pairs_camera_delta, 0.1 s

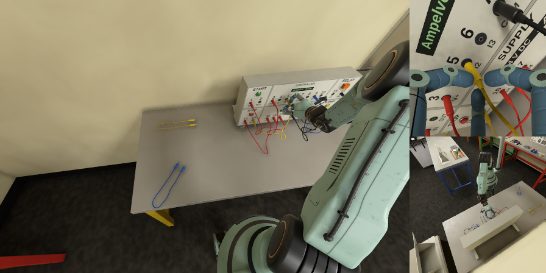R 444 -171 809, -13 -44 89, 7 89 45, 16, tips 0 -14 133, 15 9 133, -14 9 133. Base. Head -9 54. Camera 762, 0 -58 -81

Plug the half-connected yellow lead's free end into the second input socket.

position x=+0 y=+4 z=+1 rotation rx=-0.1 ry=-0.1 rz=+0.0 grip=-3 thumb thumb_x=+0 thumb_y=+5 thumb_z=+0 index index_x=+0 index_y=+0 index_z=+0 middle middle_x=+1 middle_y=-1 middle_z=+0 | base forward=+0 left=+0 turn_left=+0.0 | head pan=+0.2 tilt=+0.0
